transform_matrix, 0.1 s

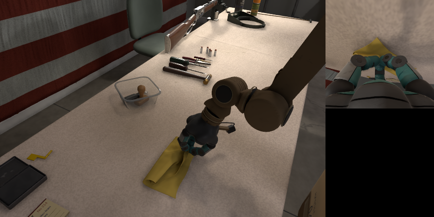R 525 -42 773, 33 18 -93, -33 94 7, 1, tips 0 -11 113, 9 5 114, -10 6 115. Camera 347 454 1297, 39 -70 -60, -86 -51 3
matrix: -0.887 -0.327 0.327 0.525 -0.279 0.942 0.185 -0.042 -0.369 0.072 -0.927 0.773; gripper: 0.001; thumb: 0.000 -0.011 0.113; index: 0.009 0.005 0.114; middle: -0.010 0.006 0.115

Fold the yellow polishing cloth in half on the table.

matrix: -0.872 -0.373 0.317 0.522 -0.323 0.925 0.202 -0.045 -0.368 0.074 -0.927 0.773; gripper: 0.000; thumb: 0.000 -0.002 0.106; index: -0.006 -0.004 0.096; middle: 0.006 -0.003 0.096
